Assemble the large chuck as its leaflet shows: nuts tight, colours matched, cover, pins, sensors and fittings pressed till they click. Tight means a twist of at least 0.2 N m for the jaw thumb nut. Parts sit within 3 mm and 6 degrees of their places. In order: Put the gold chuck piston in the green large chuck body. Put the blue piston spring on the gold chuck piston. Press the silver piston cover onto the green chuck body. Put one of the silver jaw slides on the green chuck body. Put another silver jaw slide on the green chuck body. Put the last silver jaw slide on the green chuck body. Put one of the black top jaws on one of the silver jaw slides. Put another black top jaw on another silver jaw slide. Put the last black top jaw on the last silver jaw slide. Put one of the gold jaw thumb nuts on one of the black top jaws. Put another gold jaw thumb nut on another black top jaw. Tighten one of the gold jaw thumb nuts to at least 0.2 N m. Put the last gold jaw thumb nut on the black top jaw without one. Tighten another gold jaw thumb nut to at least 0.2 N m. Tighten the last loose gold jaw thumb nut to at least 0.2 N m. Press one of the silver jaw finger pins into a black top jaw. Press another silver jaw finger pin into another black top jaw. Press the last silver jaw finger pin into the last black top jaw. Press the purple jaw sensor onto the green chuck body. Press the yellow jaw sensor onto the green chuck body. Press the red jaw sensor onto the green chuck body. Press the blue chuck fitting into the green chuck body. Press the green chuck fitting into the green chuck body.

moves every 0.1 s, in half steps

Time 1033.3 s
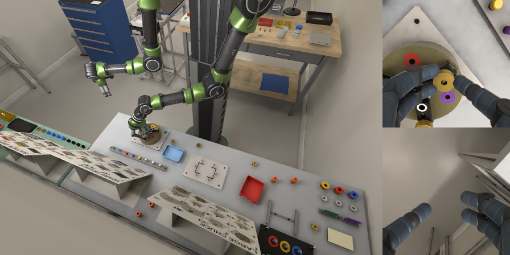C554 R350709482501600500533500406034t500474646i512525647m488525646e441648476 L421714395500600500408500462016t500517645i512484646m488483646e522645417

hold
Lt500492497i500507498m500508497
Lt500497499i500502499m500503499
Lt500501500i500499500m500499500
Lt500502500i500498500m500498500
Lt500503500i500497500m500497500
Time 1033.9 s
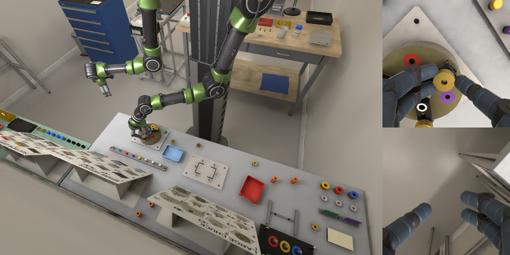C554 R350709482501600500533500406034t500474646i512525647m488525646e441648476 L421714395500600500408500462020t500519645i512482646m488482647e522645417

Lt500504500i500496500m500496500
Lt500506500i500495500m500494500
Li500496500m500496500
hold
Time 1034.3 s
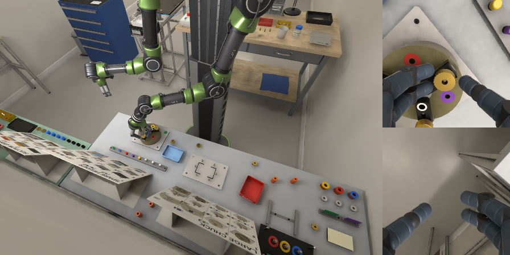C554 R350709482501600500533500406034t500474646i512525647m488525646e441648476 L421714395500600500408500462031t500525645i512477646m488476647e522645417

hold
L502500501500496500500i500499500
L504500500500468500500
L504500500500436500500
L504498500500412500500
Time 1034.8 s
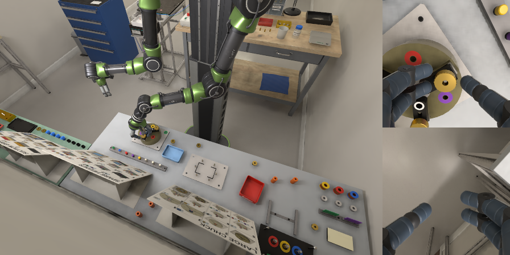C554 R350709482501600500533500406034t500474646i512525647m488525646e441648476 L422714394500600500414500449032t500525645i512476646m488476647e521645417

L502498501500402500500
L503498499500400500500
L503498499500398500500
L504498500499398502500
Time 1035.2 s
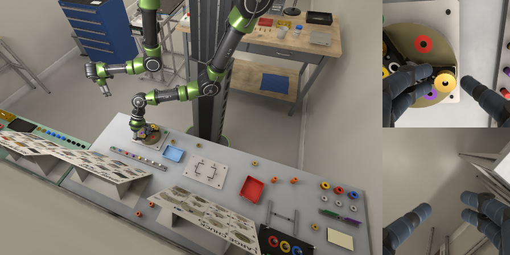C554 R350709482501600500533500406034t500474646i512525647m488525646e441648476 L422715395500600501455501411032t500525645i512476646m488476647e514643418

L504496502498398499500
L504498502498398499500
L504496502498398499500
L504498502500398500500
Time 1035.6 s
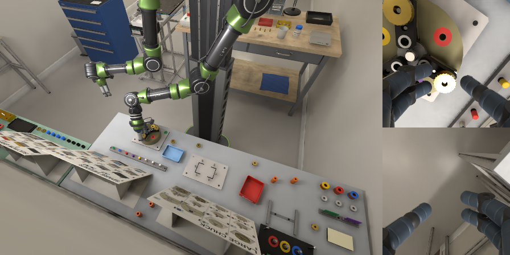C554 R350709482501600500533500406034t500474646i512525647m488525646e441648476 L422714395499600501512501401032t500525645i512476646m488476647e504639418

L504498502500398500500
L504498502501398498500
L504496502501398498500
L504496502501398498500
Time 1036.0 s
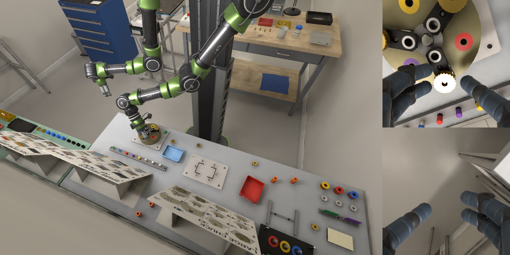C554 R350709482501600500533500406034t500474646i512525647m488525646e441648476 L422715395499600500565501424032t500525645i512476646m488476647e493632416

L504496502501400498500
L504496502501400498500
L502496501500400500500
L502498501500398500500
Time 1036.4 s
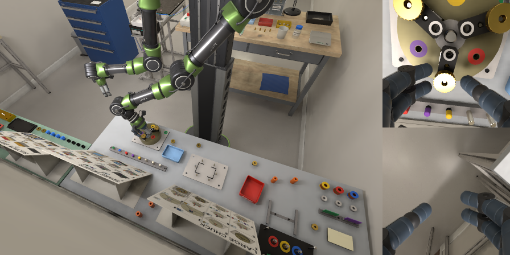C554 R350709482501600500533500406034t500474646i512525647m488525646e441648476 L422714395499600500596501472032t500525645i512476646m488476647e484625412

L504498502500398500500
L504498502501398498500
L504496502503398499500
L502496501502398501500
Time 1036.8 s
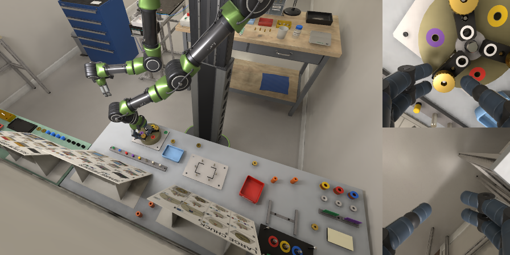C554 R350709482501600500533500406034t500474646i512525647m488525646e441648476 L421714395500600499595501530032t500525645i512476646m488476647e482621407

L504496502502398501500
L504498502502398501500
L504498500502398501500
L503498499500398500500
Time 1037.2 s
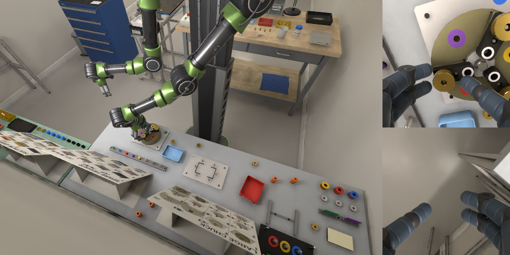C554 R350709482501600500533500406034t500474646i512525647m488525646e441648476 L421714395499600500563501578032t500525645i512476646m488476647e488627404

L502498501500400500500
L502498501502400501500
L502500501502398501500
L502500501502398501500
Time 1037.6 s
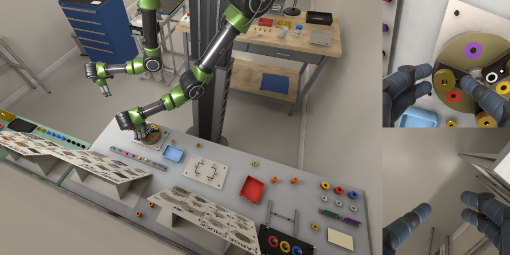C554 R350709482501600500533500406034t500474646i512525647m488525646e441648476 L421714395500600499510501600032t500525645i512476646m488476647e498634405

L502498501502398501500
L503498499502398501500
L503498499501398503500
L503498499499398502500
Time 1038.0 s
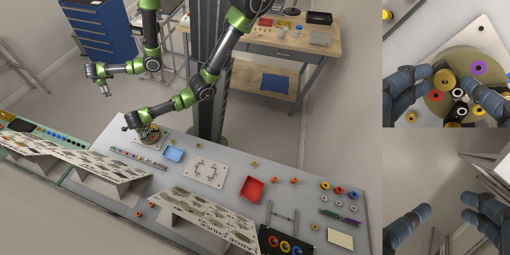C554 R350709482501600500533500406034t500474646i512525647m488525646e441648476 L421714395501600500452500588032t500525645i512476646m488476647e509640408

L502498501499404502500
L502498501499432502500
L502498501501464503500
hold
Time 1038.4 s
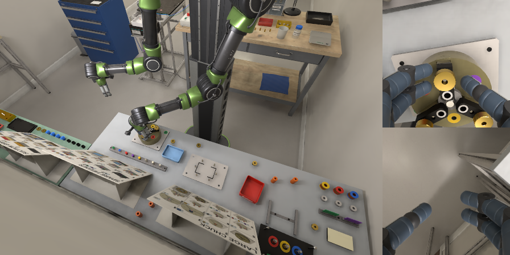C554 R350709482501600500533500406034t500474646i512525647m488525646e441648476 L421714395500600500420500560032t500525645i512476646m488476647e516643411

hold
hold
L504498502500500500500
hold
hold
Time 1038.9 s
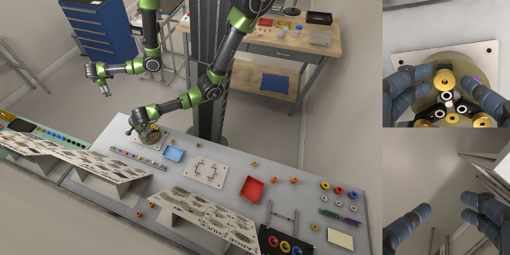C554 R350709482501600500533500406034t500474646i512525647m488525646e441648476 L421714395500600500419500559032t500525645i512476646m488476647e516643411

L504500502t500499500i500501500m500501500
L504502502t500495499i500504499m500504499
Lt500499500i500501500m500501500
Lt500494499i500505499m500505499
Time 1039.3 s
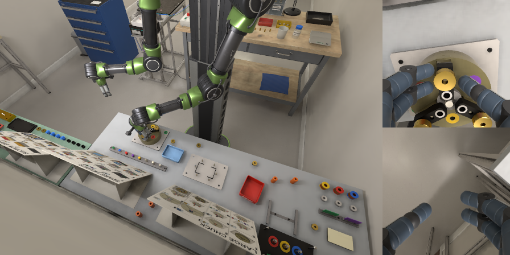C554 R350709482501600500533500406034t500474646i512525647m488525646e441648476 L421715395500600500419500559028t500523645i512478646m488478646e517643411

Lt500499500i500501500m500501500
Lt500494498i500504499m500504499
Lt500502501i500499501m500499501
hold
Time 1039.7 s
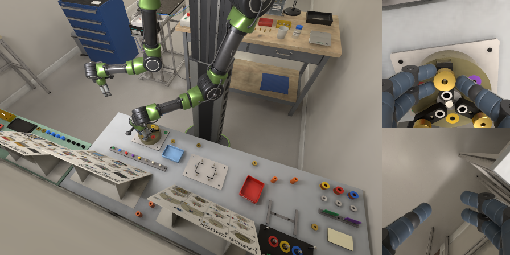C554 R350709482501600500533500406034t500474646i512525647m488525646e441648476 L421715395500600500419500559023t500520645i512480646m488480646e517643411

Lt500498501i500503501m500503501
Lm500505500
Lt500495500i500505500m500505500
Lt500501500i500506500m500505500
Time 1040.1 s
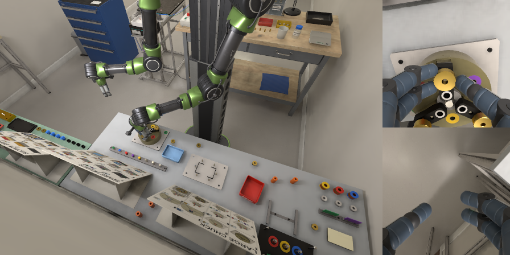C554 R350709482501600500533500406034t500474646i512525647m488525646e441648476 L421715395500600500419500559019t500519646i512482647m488483647e517643411

Lt500497499i500504499m500503499
Lt500487495i500510496m500509496
Lt500478490i500515493m500514493
Lt500477489i500517492m500516493
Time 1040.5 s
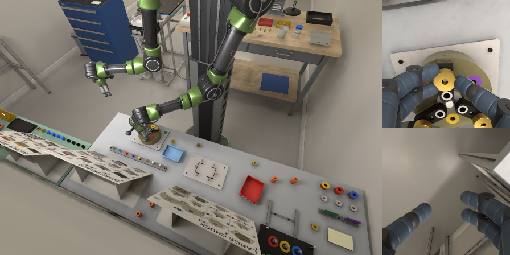C554 R350709482501600500533500406034t500474646i512525647m488525646e441648476 L421715395500600500419500559016t500517644i512484646m488485646e517643411

Li500518493m500517494
hold
Lt500479491i500518493m500517493
hold
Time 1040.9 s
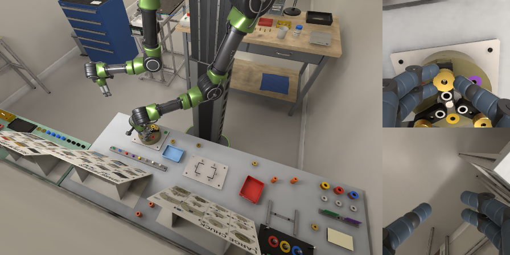C554 R350709482501600500533500406034t500474646i512525647m488525646e441648476 L421715395500600500419500559015t500516644i512483646m488484646e517643411

hold
L502498501500516500500
L502498501500530500500
L502498501500542500500
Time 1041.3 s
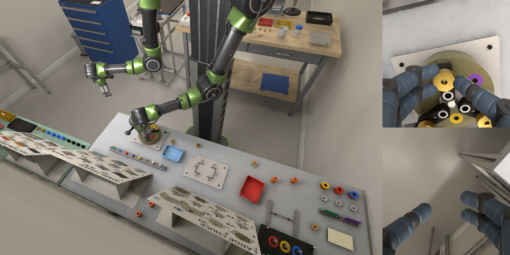C554 R350709482501600500533500406034t500474646i512525647m488525646e441648476 L421715395500600500425500566015t500516644i512483646m488484646e515643411

L502498501500548500500
L502496501500548500500
L502496501500548500500
L504498502500548500500
